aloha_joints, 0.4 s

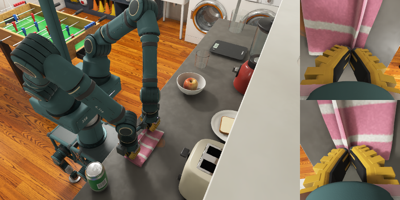R joints -1 33 -1 117 -35 36 -59, 488 -181 21, 0 0 -100, 100 -1 0, 0. L joints -14 46 13 108 -43 44 -31, 490 -20 21, 0 1 -100, -100 1 0, 0. Torso joints 104. Camera 794 -549 800, -35 61 -71, 87 50 0
[-0.241, 0.809, 0.235, 1.879, -0.746, 0.775, -0.545, 0.00, -0.023, 0.568, -0.016, 2.046, -0.603, 0.624, -1.037, 0.01, 0.104]

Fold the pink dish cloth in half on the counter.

[-0.244, 0.806, 0.236, 1.881, -0.745, 0.775, -0.542, 0.00, -0.023, 0.564, -0.017, 2.050, -0.604, 0.624, -1.037, 0.01, 0.105]
